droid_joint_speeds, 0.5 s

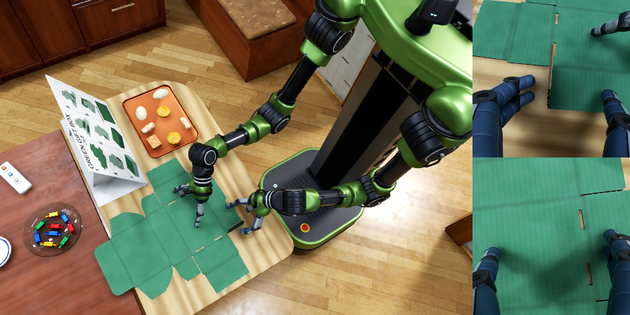R joints -8 20 89 35 -80 91, 678 -88 28, 46 -4 -89, -1 -100 4, 126, tips 0 -76 145, 12 74 147, -12 76 146. L joints -15 -5 119 31 -69 92, 548 67 50, 64 1 -76, 2 -100 0, 87, tips 0 75 145, 12 -29 147, -12 -29 147. Torso joints 497. Base. Camera 846 356 1319, -29 -36 -88, -85 53 7

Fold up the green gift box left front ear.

[0.00, 0.00, 0.00, 0.00, 0.00, 0.00, 0.05, 0.000, 0.002, 0.000, 0.000, 0.000, 0.000, 0.000, -0.005, 0.000, 0.00, 0.00, 0.00, 0.00, 0.00, 0.00, 0.46, 0.000, -0.011, 0.002, 0.000, 0.015, -0.002, 0.000, 0.015, -0.002, 0.000, 0.000, 0.000, 0.000]
